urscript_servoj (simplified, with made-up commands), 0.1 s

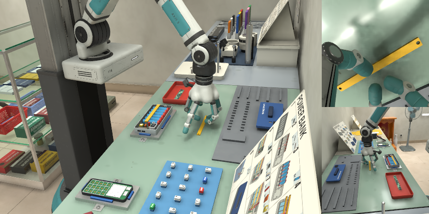R joints 6 37 105 -2 39 -14, 575 -63 778, -2 -2 -100, 99 17 -2, 21, tips 0 -18 132, 113 -37 129, 11 15 133, -11 15 133, -112 -36 129. Torso joints 597. Base. Camera 972 -1015 1343, -46 77 -44, 87 48 -7
servoj([0.1100, 0.6388, 1.8383, -0.0415, 0.6792, -0.2484])
rq_move(221)
set_thumb([0.000, -0.018, 0.132])
set_index([0.113, -0.037, 0.129])
set_middle([0.011, 0.015, 0.133])
set_ring([-0.011, 0.015, 0.133])
set_little([-0.112, -0.036, 0.129])
set_torso([0.597])
set_base([0.000, 0.000, 0.0000])

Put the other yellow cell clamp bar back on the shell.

servoj([0.1104, 0.6603, 1.8420, -0.0430, 0.6547, -0.2472])
set_thumb([0.000, -0.019, 0.133])
set_middle([0.012, 0.016, 0.133])
set_little([-0.113, -0.036, 0.129])
set_base([0.000, 0.000, -0.0002])
